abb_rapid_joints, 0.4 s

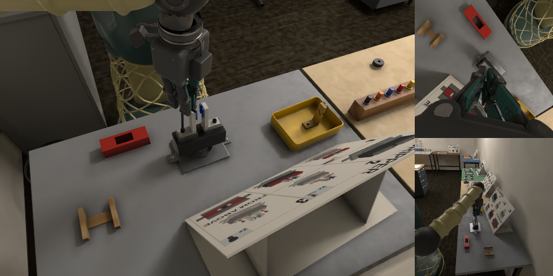R joints 118 29 83 96 -63 -97 -151, 697 -23 197, -5 -5 -100, -61 79 -1, 4. Torso joints 464. Camera 1069 -88 601, -55 17 -81, 30 96 0
MoveAbsJ [118.2,28.6,82.5,96.3,-63.2,-97.3,-150.7], vmax, fine, tool0;
g_MoveTo 4.1;
Set_torso [464.0];

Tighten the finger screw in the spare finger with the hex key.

MoveAbsJ [118.6,29.2,82.3,97.2,-63.4,-96.0,-148.1], vmax, fine, tool0;
g_MoveTo 0.3;
